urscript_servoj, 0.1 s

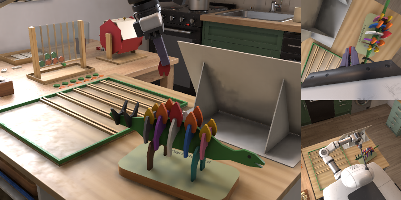R joints -16 106 83 108 85 77 -40, 639 -360 262, 20 -27 -94, -82 -57 0, 5. Torso joints 649. Base. Camera -56 -838 487, 74 56 -37, 60 -80 0
servoj([-0.2797, 1.8456, 1.4450, 1.8846, 1.4892, 1.3379, -0.6898])
rq_move(243)
set_torso([0.649])
set_base([0.000, 0.000, 0.0000])

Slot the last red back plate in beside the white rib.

servoj([-0.1626, 1.8131, 1.4472, 1.8293, 1.4668, 1.3225, -0.5114])
rq_move(255)
set_base([0.000, 0.000, 0.0001])
